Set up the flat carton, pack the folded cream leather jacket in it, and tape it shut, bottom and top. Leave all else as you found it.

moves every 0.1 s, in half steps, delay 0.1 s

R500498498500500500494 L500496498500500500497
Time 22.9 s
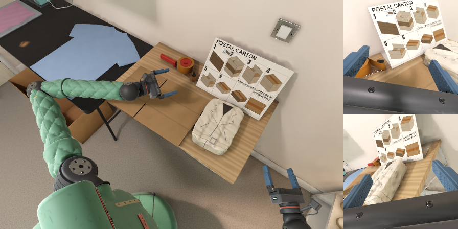C560 R600684293500507600594533498110e576770155 L495673396590516541534533412110e322683387

R500500496494498492500 L512498502500506496500
R498502496484496482480 L530498511502516488491
R496506496469494467500 L550504519504530478500
R496512494455490453486 L564514521506542472485
R496510492457490457500 L554516517506542476500
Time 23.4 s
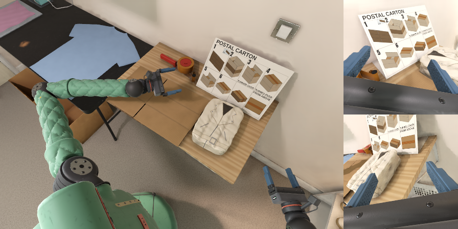C560 R600685293499524597599515497079e584761150 L503674400596504526523532408096e325688389

R496506492466494471500 L534514507504534484500
R496502492474496482500 L518508498504526488500
R496500490478498484500 L516504496504522490500
R498502492480498484486 L516506498502522492493
R500502492484500488500 L510504496502518496500
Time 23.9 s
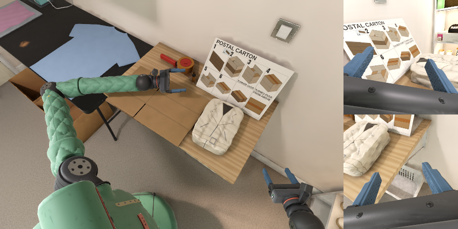C560 R599687292504550586599490501065e598738145 L512677401600491498501533406088e331692393

R500500492486502492500 L504502494502516498500
R500500490488504494500 L502500492502516500500
R500500490490504494500 L504502494502516502500
R500500490490502494500 L504502494502516502500
R500500492488502494486 L504502492502516500494
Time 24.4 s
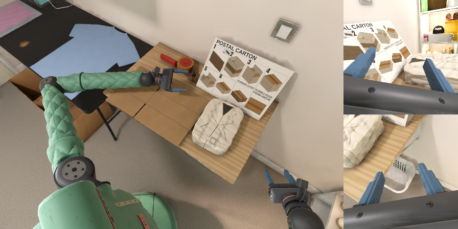C560 R599688290510559580598482501062e602730145 L513679401598490482487535407088e334684396

R498502490484508494500 L504502492504524506500e530492517
R496506488482512494478 L506502488506536514487e540488523
R490508490476512492500 L506504488506542522500e552490527
R484510496472510490486 L506506488507546532494e561486531
R480512498464506485500e535476573 L508514488509550540500e581476539
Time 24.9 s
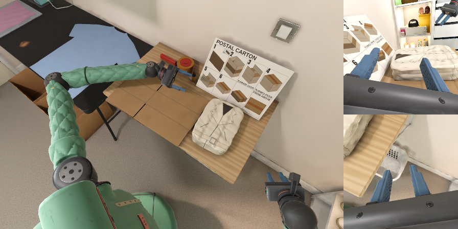C560 R598690288521572566597475497023e607723149 L515680398588503453455534417069e341681400

R480512494456500479488e538474589 L514516488513552544494e603468544
R486506490456498479500 L514514490513548542500
R492500486462496483500 L510508492509536532500
R494498484466496485500 L506506492510530526500
R494496486470496485500 L504506492510528524500
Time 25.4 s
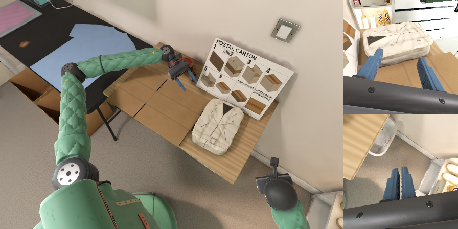C560 R595693286534586537591460509005e616714167 L518685397556535424417518447063e363674409

R494496486470494485495e520444524 L506504494508528524497
R498496486472496488500e522410502 L506504496506524522500
R500492484476498490500e520404488 L504500496506520518500
R498492486480498492500e514416494 L502498498506516516500
R500494490e506454494 L500496498504510508500
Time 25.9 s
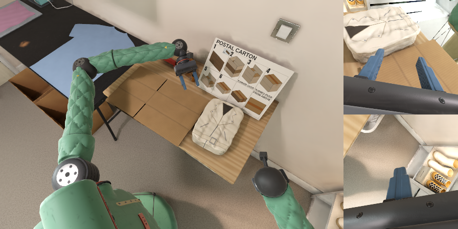C560 R594693283545588516585453524000e621696171 L519686396529548417405502468060e379669413

hold
hold
hold
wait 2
R498496498498500500500 L498496498
R496494496 L498496496
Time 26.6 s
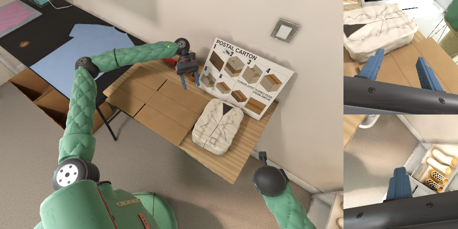C560 R594692282545588514584453525000e622689170 L520686396526550417404500471060e382668413

hold
hold
hold
Re500488498
Re502472488
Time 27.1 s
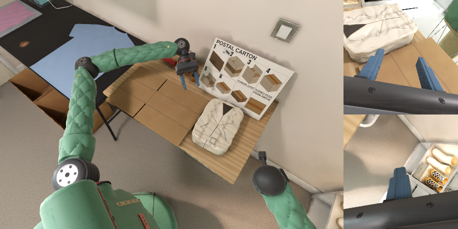C560 R594692282545588513584453526000e622689170 L520686396526550417404500471060e382668413

Re500460488 L498496498
Re500462490
Re500458486
Re500464486
Re500460490 Le516500502
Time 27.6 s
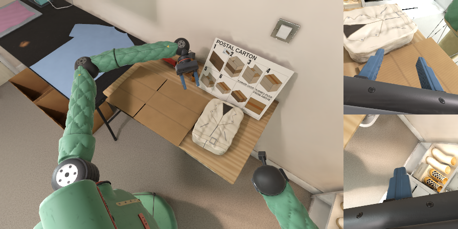C560 R594692282545588513584453526000e622679166 L519686396526550417404500471060e382668413

Re496466490
Re498462490 L500496498502500500500
Re498462490
Re496462496
Re496464498 L498496498
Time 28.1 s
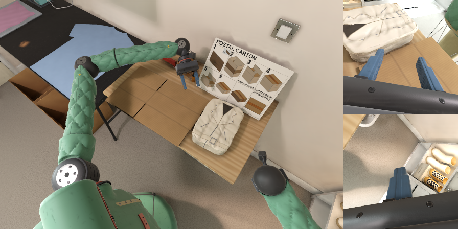C560 R594692282545588513584453526000e621667162 L520686396525550417404500471060e382667413

Re496466498
Re496464496
Re496468496
Re496468498
Re494462500
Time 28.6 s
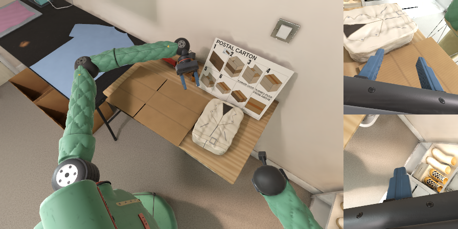C560 R594692282545588513584453526000e619657160 L520686396525550417404500471060e382667413

Re494462498
Re494466500
Re494464500
Re494464500
Re492460502
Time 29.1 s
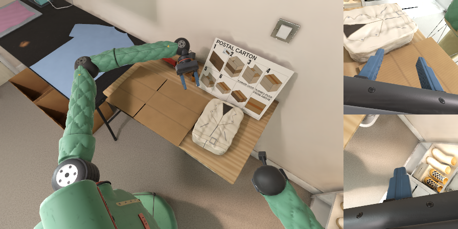C560 R594692282545588513584453526000e616644158 L520686396525550417404500471060e382667413

Re492462502
Re492462502
Re492464504
Re490458504
Re488456506
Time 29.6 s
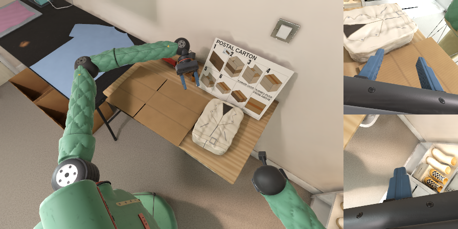C560 R594692282545588513584453526000e614636157 L520686396525550417404500471060e382667413

Re488456506
Re486456508
Re484452510
Re484454510
Re484454512
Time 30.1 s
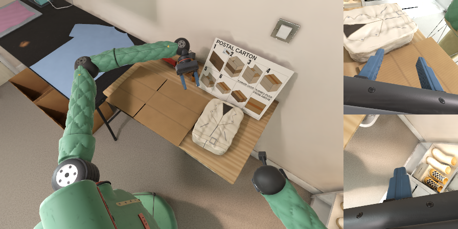C560 R594692282545588513585453526000e609623156 L520686396525550417404500471060e382667413

Re488464510
hold
R500498498
hold
hold
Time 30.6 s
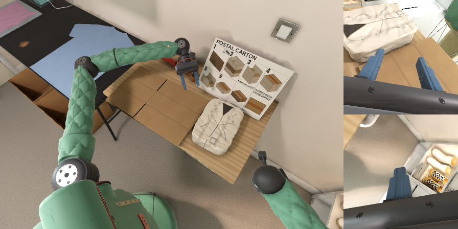C560 R594692282545588513584453526000e606616157 L519686396525550417404500471060e382667413

hold
hold
B500500506
B501499516
B501498528
B502498540
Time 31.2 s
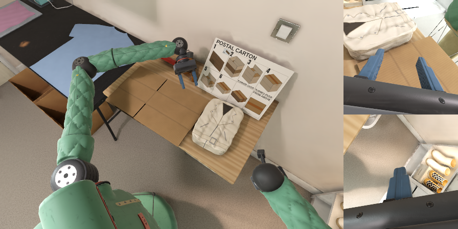C560 R593692285545588514584453528000e608616160 L516686398527550418405500469060e378667412

B502498550
B502497558
B503497566
B504497573
B504497575
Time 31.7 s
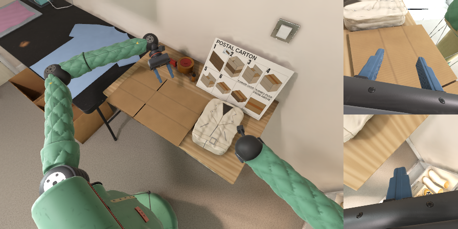C560 R580692316541588523577453544000e619616196 L482686410543550425413500450060e344667397

B503497577
B503497575
B503497573
B503497567
B503497559
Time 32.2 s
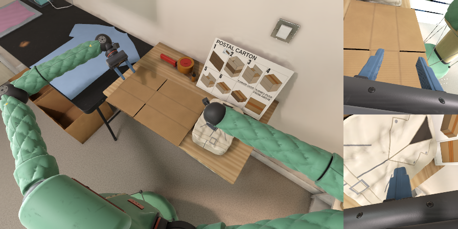C560 R550692353533588533561453564000e622616250 L430686417562550440431500428060e302667365

B502497551
B501498541
B501499529
B501499517
hold
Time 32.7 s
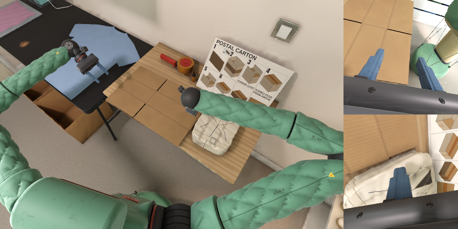C560 R528692372527588539549453573000e616616282 L398686413572550452444500417060e281667340

hold
hold
hold
R498504492498500502500e500512512 L530530527 B500500500
R496510488494500504500e506524514 L557562553500502500500
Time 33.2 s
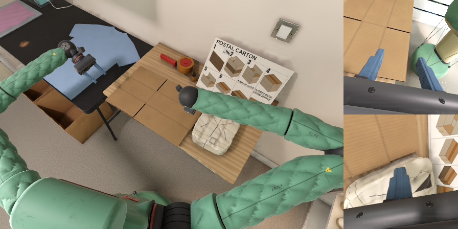C560 R526692373526588539549453574000e616617284 L396686413573550453445501416060e282668340

R496514488494500504500e508528516 L573578567
R496512488494502504500e508526516 L573576567
R496510484494502506500e504518510 L569572561500500500500
R494510482494500506500 L563572553500502500500
R494508484494500504500 L545570533
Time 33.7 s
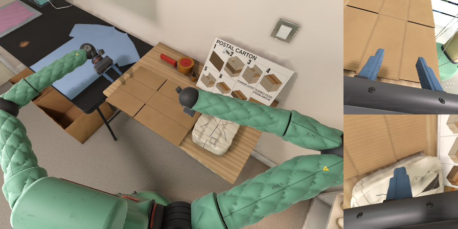C560 R525696370523591534551459576000e618622286 L413706430572550451444500417060e297674355

R494510486494500504500 L528568514
R492510486494500504500e502516514 L510548502
R492510486494502504500e504522516 L502522498
R494512486494502504500e504524516 L498510498
R496510486494500504500e504526514 L500508498
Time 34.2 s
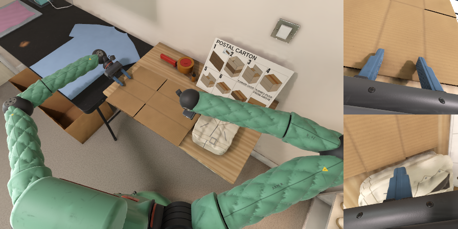C560 R523699366519594528553466578000e619626286 L420720435571550451443500418060e305681360

R496506490
hold
L498502498
hold
hold
